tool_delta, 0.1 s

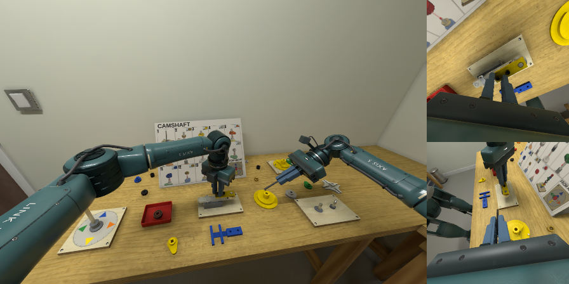R 237 347 382, -81 58 -13, -15 1 99, 4. L 16 410 388, 1 100 -1, 81 -1 -58, 15. Base. Camera 1311, 0 46 89, 100 0 0

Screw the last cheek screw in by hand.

R500500500500500500496 L500500500500500496500 B500500500
